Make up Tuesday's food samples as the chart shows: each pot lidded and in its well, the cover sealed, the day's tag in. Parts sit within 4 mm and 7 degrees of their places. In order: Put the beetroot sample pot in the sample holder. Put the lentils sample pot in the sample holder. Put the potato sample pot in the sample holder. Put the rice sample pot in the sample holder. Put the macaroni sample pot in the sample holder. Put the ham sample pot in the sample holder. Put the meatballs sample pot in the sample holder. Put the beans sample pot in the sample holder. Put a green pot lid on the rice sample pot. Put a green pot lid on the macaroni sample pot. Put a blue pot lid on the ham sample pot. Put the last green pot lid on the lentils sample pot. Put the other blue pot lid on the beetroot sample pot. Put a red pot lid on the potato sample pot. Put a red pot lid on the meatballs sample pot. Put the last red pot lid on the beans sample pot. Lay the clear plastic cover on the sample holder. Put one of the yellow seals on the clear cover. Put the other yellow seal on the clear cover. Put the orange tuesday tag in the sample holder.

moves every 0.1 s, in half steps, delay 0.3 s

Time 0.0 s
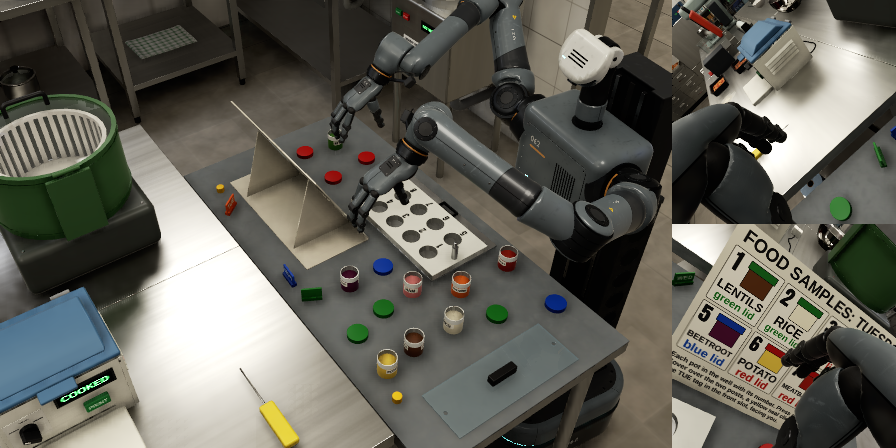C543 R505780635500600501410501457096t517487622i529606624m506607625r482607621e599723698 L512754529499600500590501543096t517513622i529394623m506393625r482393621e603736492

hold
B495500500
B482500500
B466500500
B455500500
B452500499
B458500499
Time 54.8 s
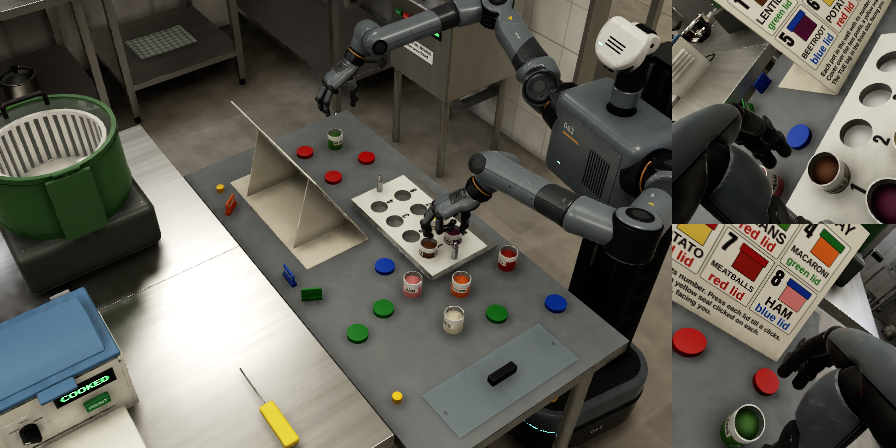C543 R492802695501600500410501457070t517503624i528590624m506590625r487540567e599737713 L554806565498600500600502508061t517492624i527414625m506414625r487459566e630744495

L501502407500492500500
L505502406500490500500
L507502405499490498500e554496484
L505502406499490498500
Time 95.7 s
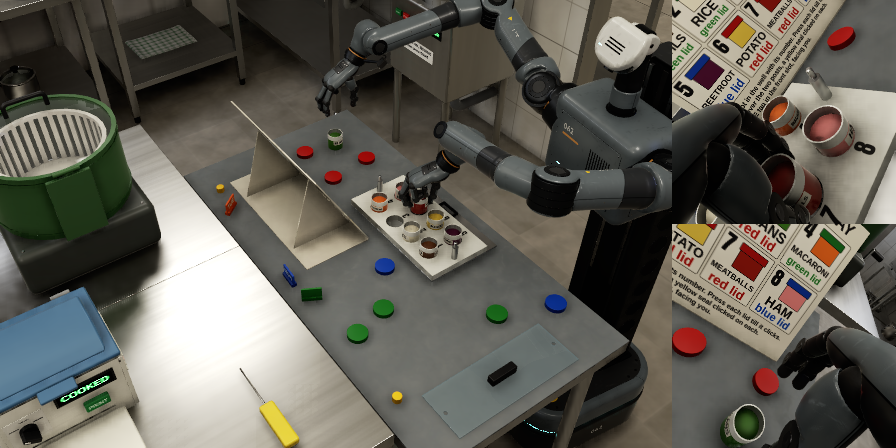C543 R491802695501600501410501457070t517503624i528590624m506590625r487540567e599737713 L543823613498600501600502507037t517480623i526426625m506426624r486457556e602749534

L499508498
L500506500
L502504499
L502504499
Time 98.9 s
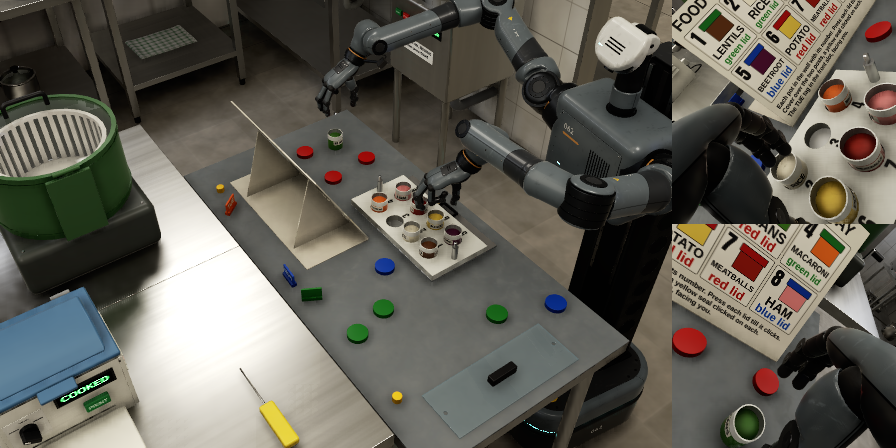C543 R491802695501600500410501457070t517503624i528590624m506590625r487540567e599737713 L553808593497600501599503510065t517494624i527412625m506412625r487460566e612740515

R500502500t500503500i500496500m500497500 L536502414
R498510499500498500500i500497500m500498500 L537502418499496498500
R496520499500496500500t500513500i499492501m500493500r500500498 L537502418
R494528500500496500500t499500500i500498500m500499500r500499500 L535502419499496498500
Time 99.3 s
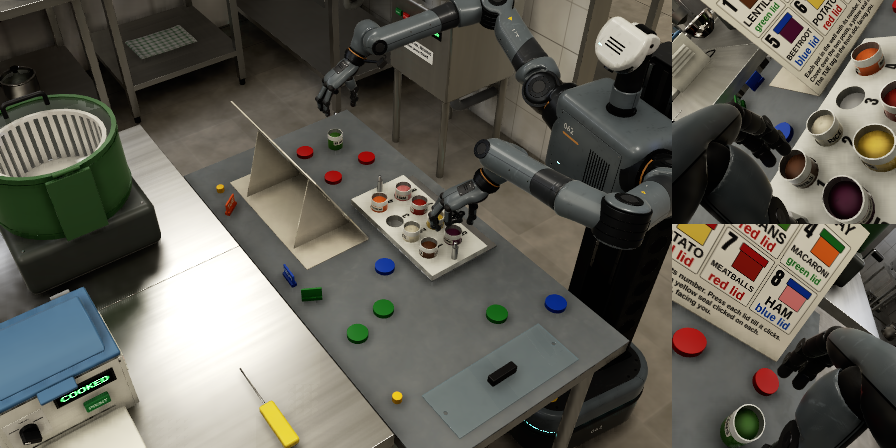C543 R491802695501600500410501457070t517503624i528590624m506590625r487540567e599737713 L561808574498600501599502512065t517494624i527412625m506412625r487460566e625739501

R492534500500494500500t500509499i500495500m500495499r500500499 L535502419
R491536498500494500500t500496500i500502500m500501500r500500501 L539502418500496500500
R491538498500494500500 L538502416
R493540498501494502500 L536500414499496498500
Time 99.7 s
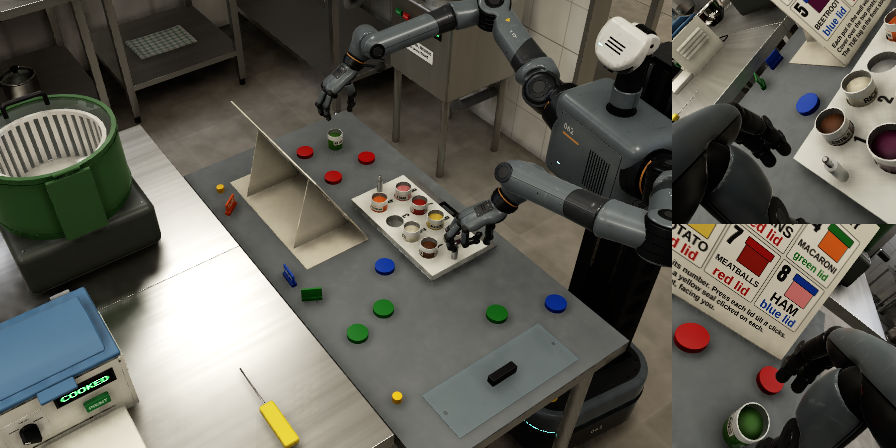C543 R490806695501600500411501455058t517510624i527584625m506585625r487540566e598739713 L569809556498600501599502515065t517494624i527412625m506412625r487460566e642740489

R493540498501494502500 L534502417499496498500
R494540500 L533512419
R496538501 L529524428500498500500
R498534501 L519542452
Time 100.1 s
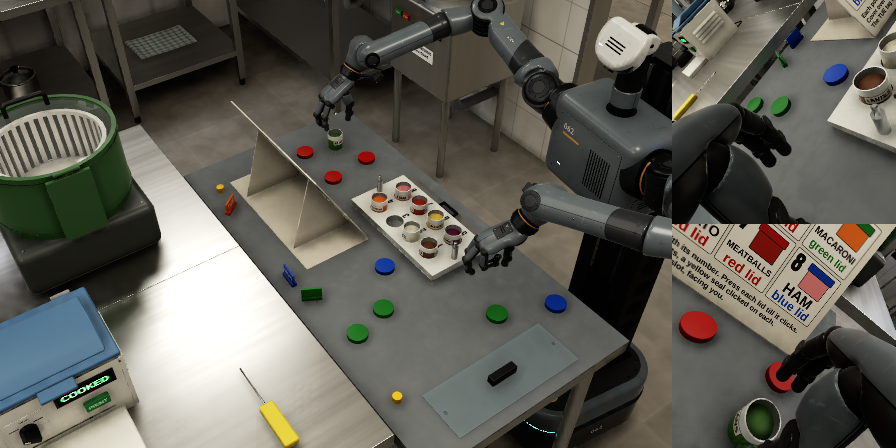C543 R489815694500600501413501451061t517508624i527586625m506586625r487540566e594742713 L576809538498600501598502517065t517494624i527412625m506412625r487460566e664741483

R498530501 L509554479
R498526501 L501552496
R500520500 L500542500e483504498
R502516499 L501528502
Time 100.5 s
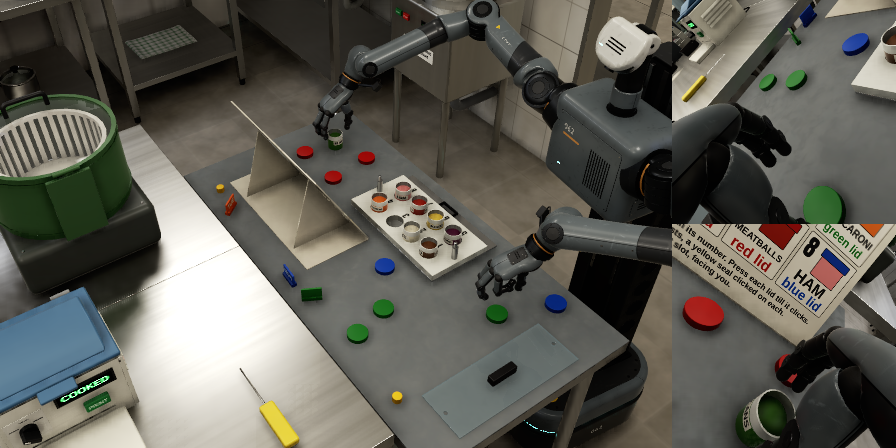C543 R488822694500600501413501450062t517507624i527586625m506586625r487540567e591745712 L582816526498600501598502518065t517494624i527412625m506412625r487460566e679743483

R502516499 L502518501
R502514499 L502514501
R500510500 L500510500
hold
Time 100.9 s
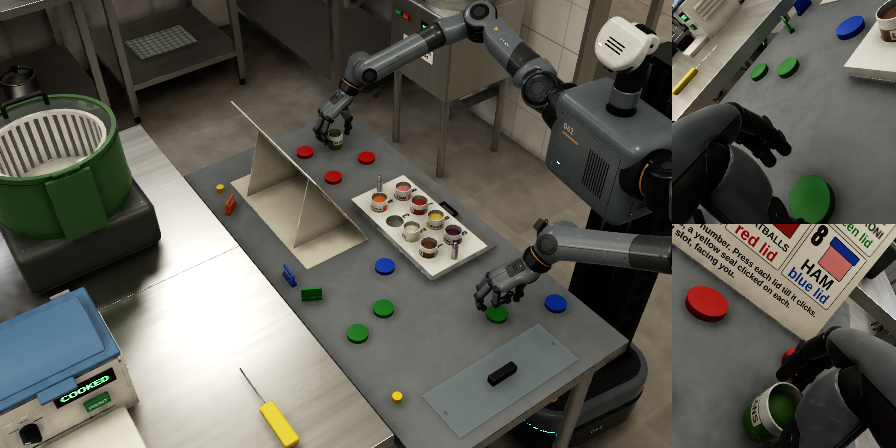C543 R488827694500600501413501450062t517507624i527586625m506586625r487540567e590747712 L582824526498600501598502518065t517494624i527412625m506412625r487460566e676744482

hold
L502500499
hold
hold
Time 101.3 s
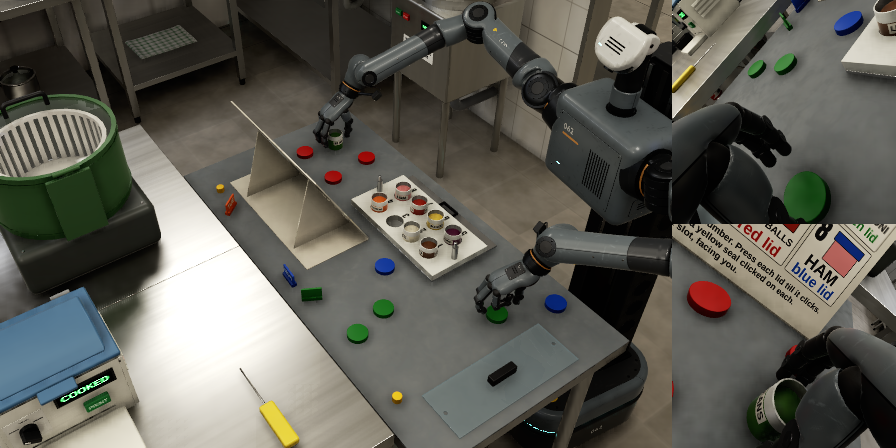C543 R488829694500600501413501450062t517507624i527586625m506586625r487540567e590747712 L582826526498600501598502518065t517494624i527412625m506412625r487460566e676745482

Rm500499500
Rt500505500i499495500m500494500
Rt500511500i499489500m500488500
R501498502i499489500m500488500
Rt500510500i499494500m500495500
Rt500503500i500495500m500496500
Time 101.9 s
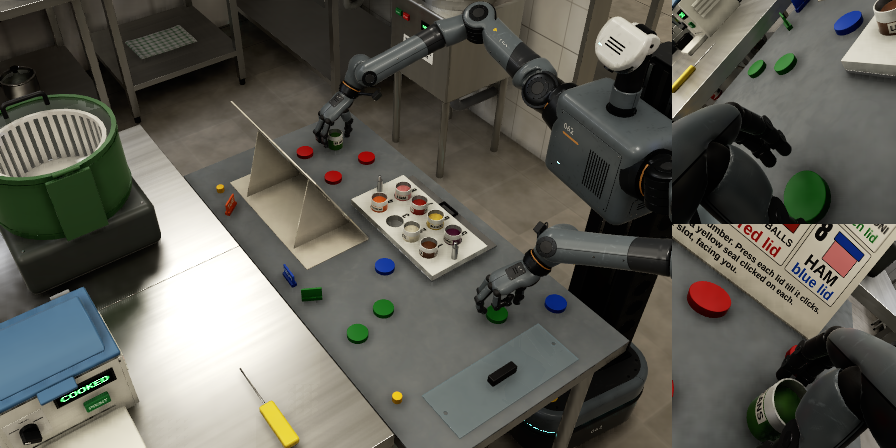C543 R488829694500600501413501450060t517508624i527585625m506584625r487540567e590747712 L582826526498600501598502518065t517494624i527412625m506412625r487460566e676745482

Rt500499500i500498500m500499500
Rt501511498i499492499m500492498r500500498
Rt502523494i499488497m500489496r500500497
Rt502527493i499487497m500488496
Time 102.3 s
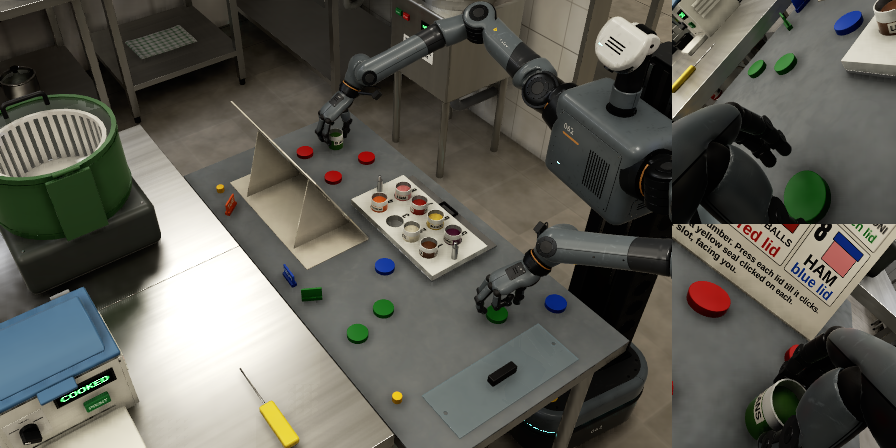C543 R488829694500600501413500450040t517518624i526575625m506574625r487540567e590747712 L582826526498600500598502518065t517494624i527412625m506412625r487460566e676745482

Rt502525494i499486497m500487496r500500497
Rt502521495i499488497m500489497r500500497
Rt502519496i499489498
Rt502517497i499491498m500491498r500500497
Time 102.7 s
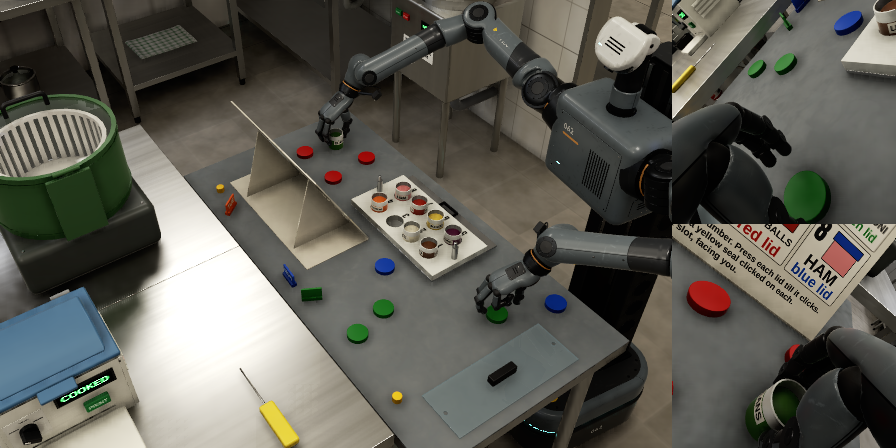C543 R488829694500600501413501450037t516519623i526573625m506572624r487540564e590747712 L582826526498600500598502518065t517494624i527412625m506412625r487460566e676745482

Rt502515497m500492498
Rt502514498i499492499r500501497
Rt501513498i499493499m500493498
Rt501512498r500501498
Rm500494499r500501498
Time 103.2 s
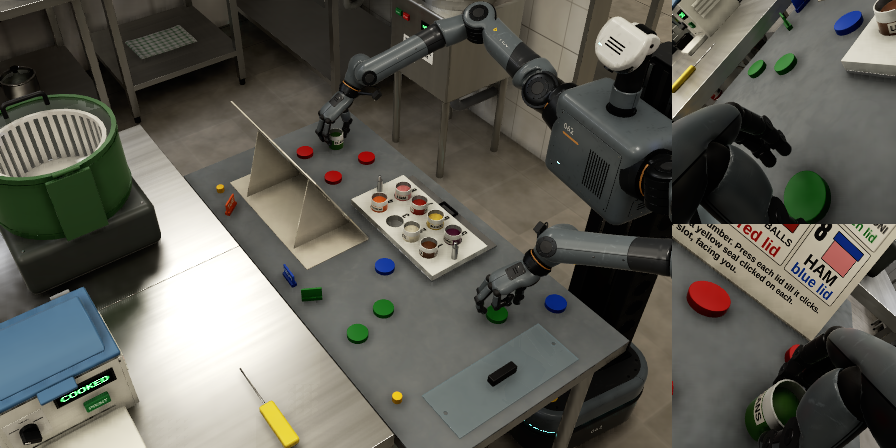C543 R488829694500600501413501450037t517518624i526573625m506572624r487540560e590747712 L582826526498600500598502518065t517494624i527412625m506412625r487460566e676745482

Rt501511498i500494499
Rr500501499
hold
R502486499r500501500
R501464498t501512498
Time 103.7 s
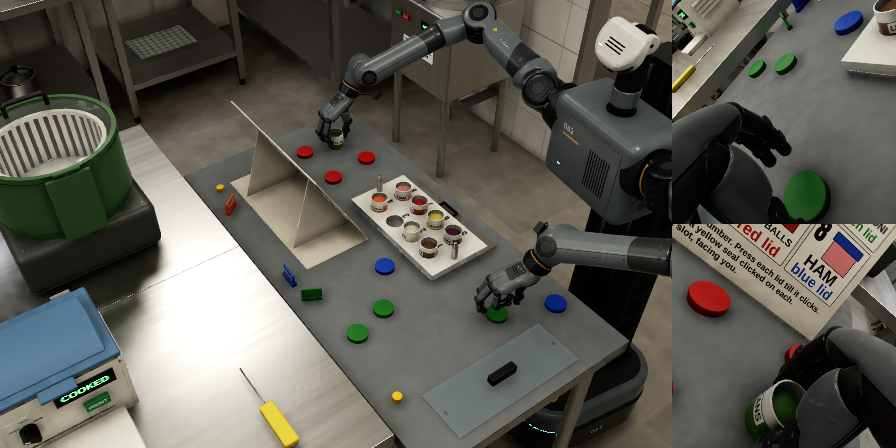C543 R488829694500600501413500450038t517518624i526573625m506572625r487542556e590747712 L582826526498600500598502518065t517494624i527412625m506412625r487460566e676745482

R501442498t501513498
R500426500
R503418497
R505414488
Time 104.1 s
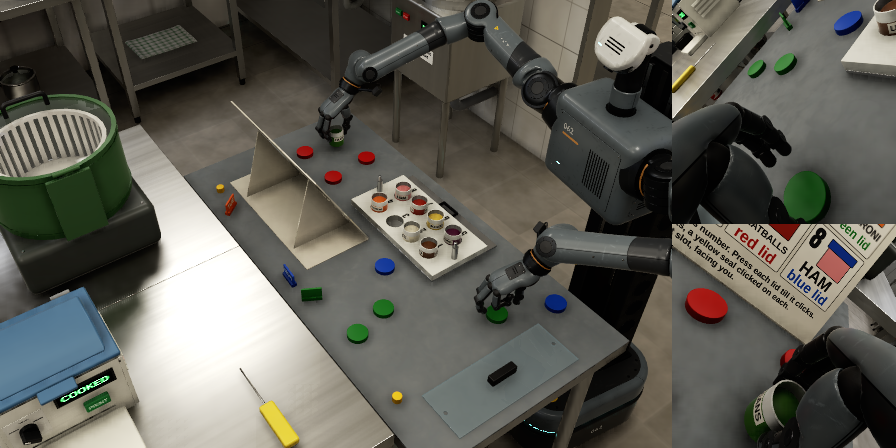C543 R488824694500600501413501450038t517518623i526573625m506572625r486543556e591746712 L582826526498600500598502518065t517494624i527412625m506412625r487460566e676745482

R514430465499494498500
R525456438500486500500
R531478422500480500500
R532492417500480500500
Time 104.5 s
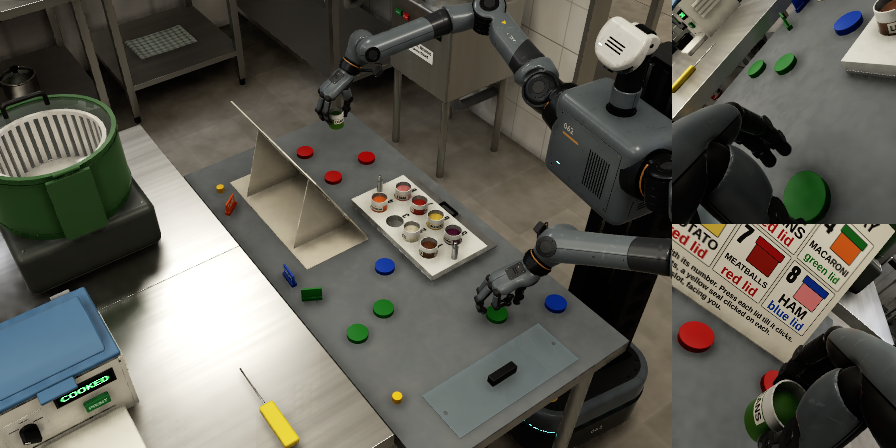C543 R489807692500600501414500450038t517518623i526573625m506572625r486543556e595741713 L582826526498600500598502518065t517494624i527412625m506412625r487460566e676745482

R532498417500482500500
R534502417500482500500
R536502414499480498500
R536500414498480499500t501512498m500494498
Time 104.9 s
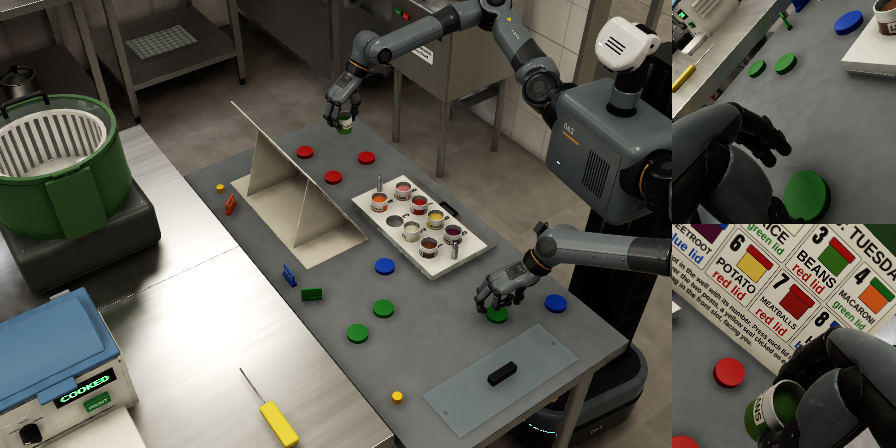C543 R495803676500600501421500438038t517518623i526573625m506572625r486543556e597738713 L582826526498600500598502518065t517494624i527412625m506412625r487460566e676745482

R536498414498482501500
R536498416500482500500
R539498418500482500500
R537500418498482501500
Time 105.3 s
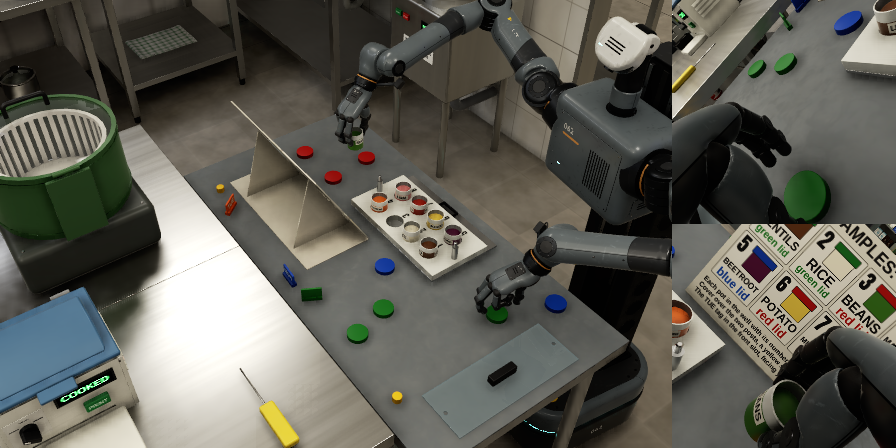C543 R503803658500600501431501428038t517518623i526573625m506572625r486543556e597738713 L582826526498600500598502518065t517494624i527412625m506412625r487460566e676745482

R535500419498482501500
R534498417500482500500
R536498416499482498500
R536500416498482499500
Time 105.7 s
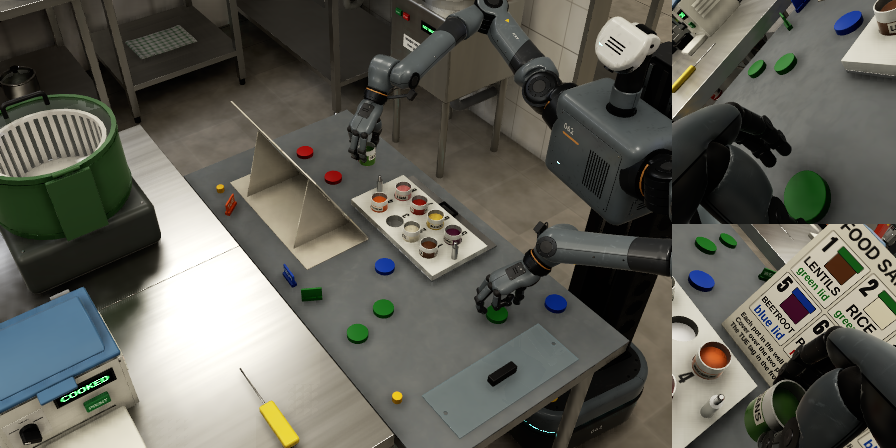C543 R510803640500600501441500419038t517518623i526573625m506572625r486543556e595740712 L582826526498600500598502518065t517494624i527412625m506412625r487460566e676745482

R536500416498482501500
R536500416500480500500
R537506418500480500500e454528475
R535518421500482500500
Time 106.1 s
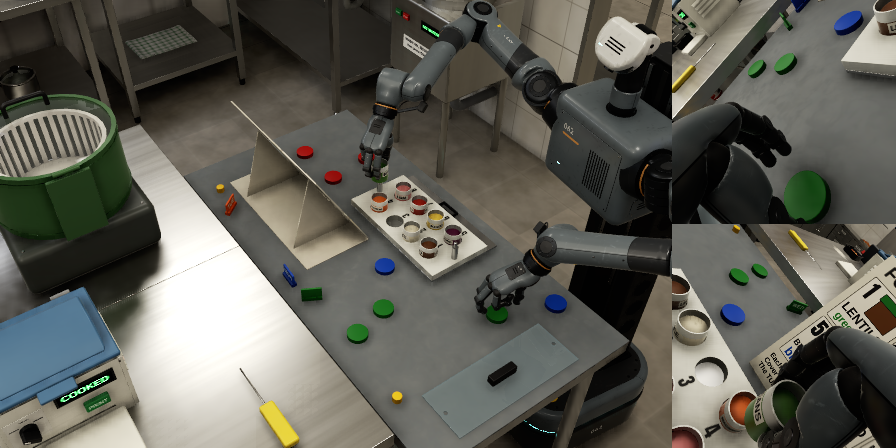C543 R518803622500600500452500412038t517518623i526573625m506572625r486543556e588745710 L582826526498600500598502518065t517494624i527412625m506412625r487460566e676745482

R526534440498486501500
R513552470
R504554493
R502546501
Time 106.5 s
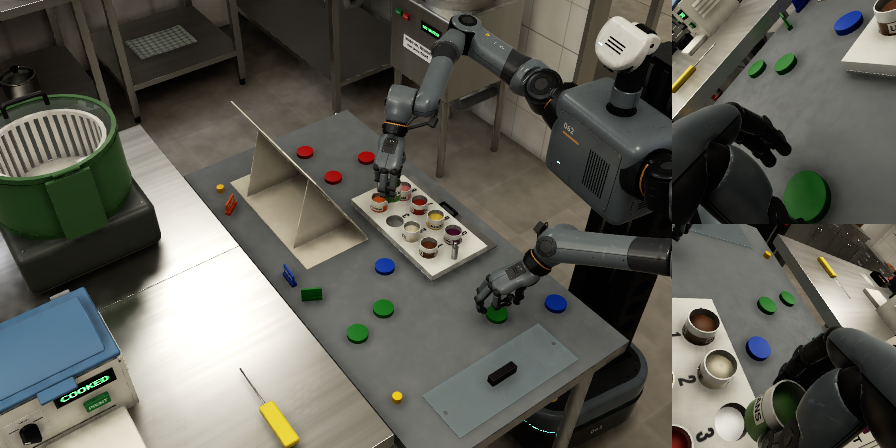C543 R525805604500600501465501406038t517518623i526573625m506572625r486543556e578752705 L582826526498600500598502518065t517494624i527412625m506412625r487460566e676745482

R502532499
R502524499
R499514498
R500508500
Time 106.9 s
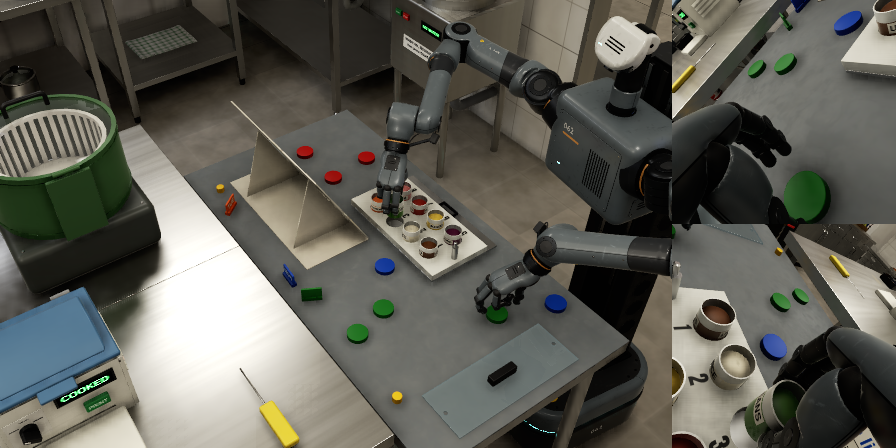C543 R526816602500600500466500406038t517518623i526573625m506572625r486543556e575757703 L582826526498600500598502518065t517494624i527412625m506412625r487460566e676745482

R499504502
hold
R500500500
hold
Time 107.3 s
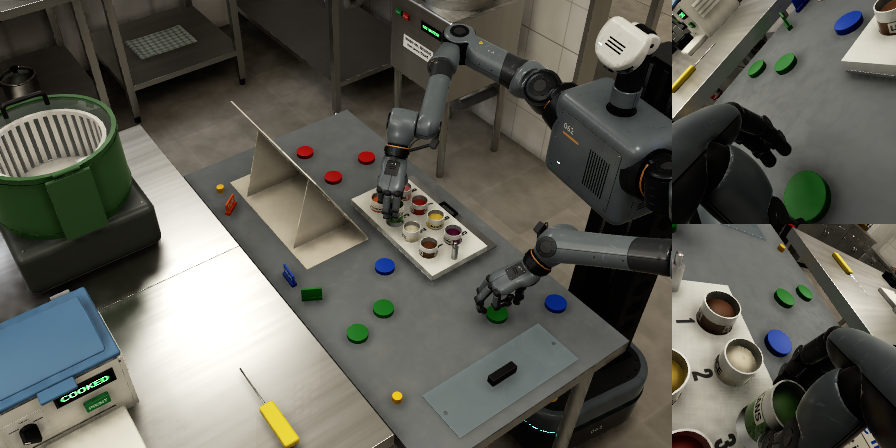C543 R526819602500600500466500406038t517518623i526573625m506572625r486543556e575759703 L582826526498600501598502518065t517494624i527412625m506412625r487460566e676745482

hold
R502502499
R502506501
R502508501
R500510500
R500510500
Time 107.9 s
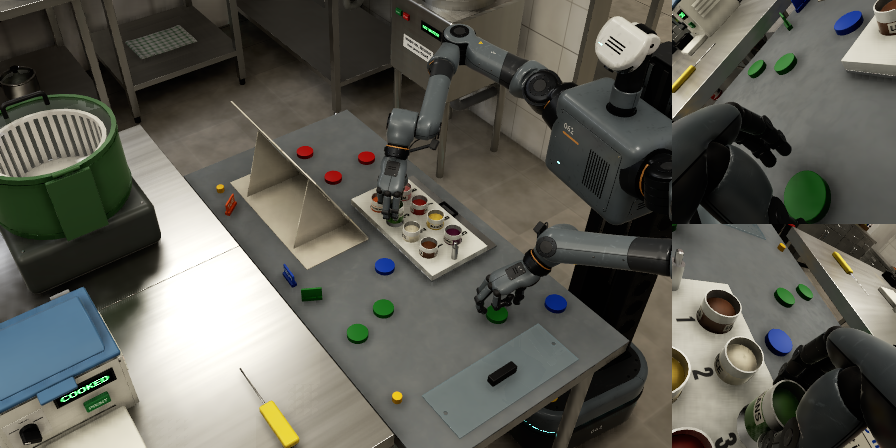C543 R526820602500600500466500406038t517518623i526573625m506572625r486543556e575759703 L582826526498600501598502518065t517494624i527412625m506412625r487460566e676745482

R500512500
R500510500
R500510500
R500510500
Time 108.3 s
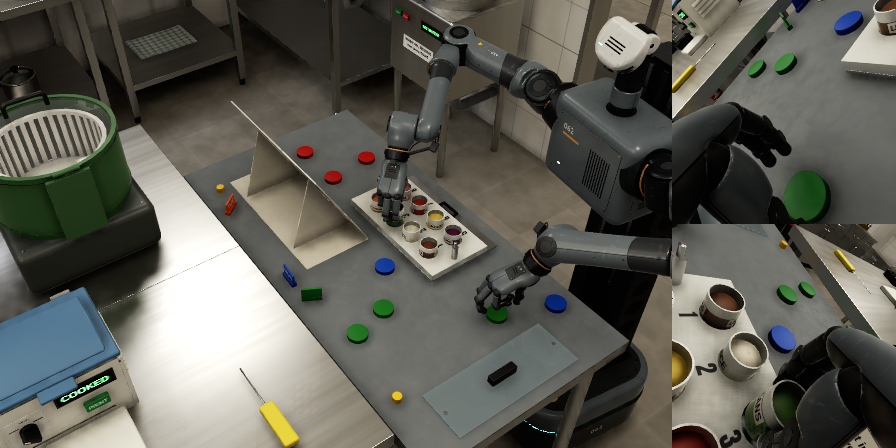C543 R526822602500600500466500406038t517518623i526573625m506572625r486543556e574760703 L582826526498600501598502518065t517494624i527412625m506412625r487460566e676745482

R500512500
R500510500
R500508500
R500506500
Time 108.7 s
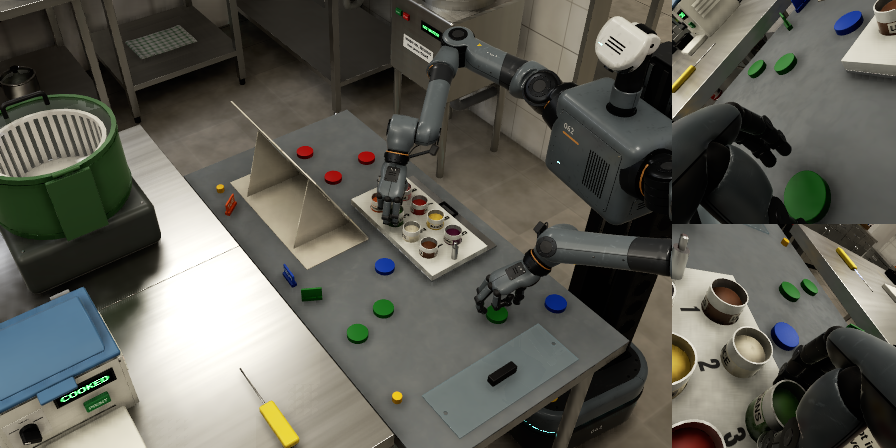C543 R526824602500600500466500406038t517518623i526573625m506572625r486543556e574761703 L582826526498600501598502518065t517494624i527412625m506412625r487460566e676745482

R500506500
R500504500
R500502500
hold
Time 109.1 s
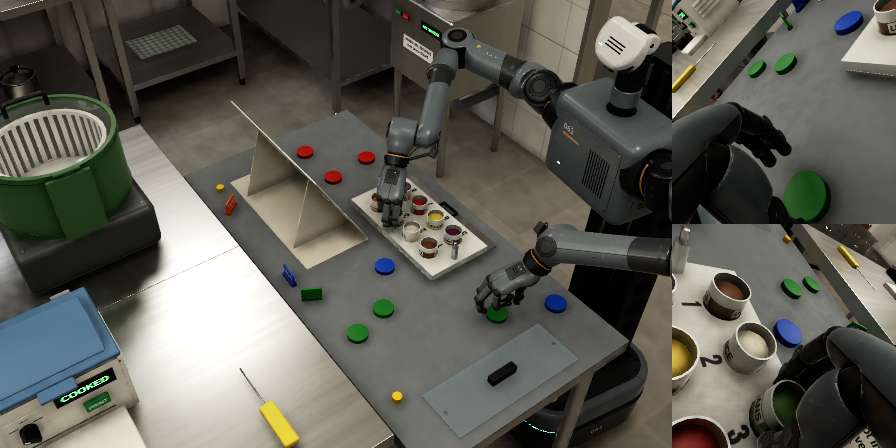C543 R526826602500600500466500406038t517518623i526573625m506572625r486543556e574762703 L582826526498600501598502518065t517494624i527412625m506412625r487460566e676745482

hold
Rt500508499i500495499m500495498
Rt500502500i500499500m500499500
Rt500499500i500501500m500501500
Rt500499500i500502500m500502500
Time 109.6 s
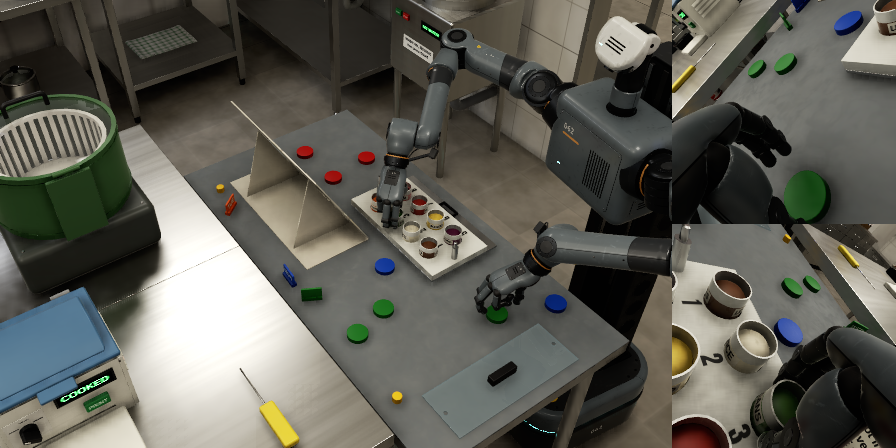C543 R526827602500600500466500406038t517518623i526573625m506572625r486543556e574762703 L582826526498600501598502518065t517494624i527412625m506412625r487460566e676745482

Rt500498500i500502500m500502500
Rt500498500i500503500m500503500
Rt500494500i501507500m500508500r500499502
Ri501507500m500508500r500498506
Rt500497500r500497507
Rr500498506
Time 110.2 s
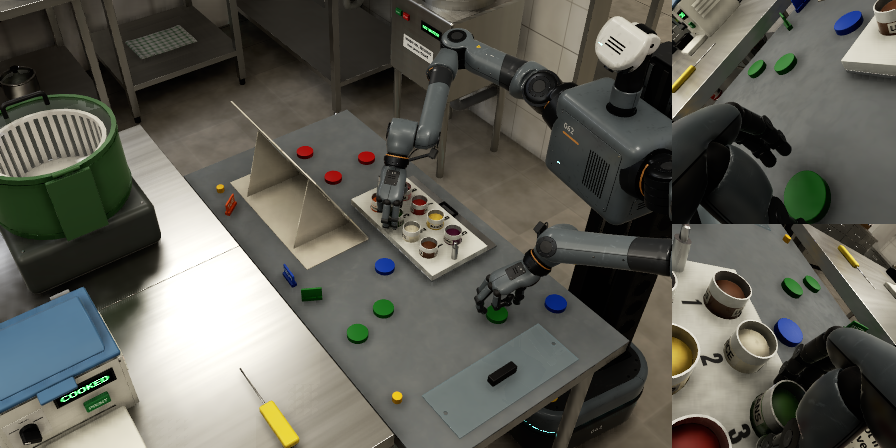C543 R526827602500600500466500406044t516515624i526576625m506575625r486543556e574762703 L582826526498600501598502518065t517494624i527412625m506412625r487460566e676745482

R500496500t500501500r500500505
R502478499r500500503
R502456499
R500434500r500500501
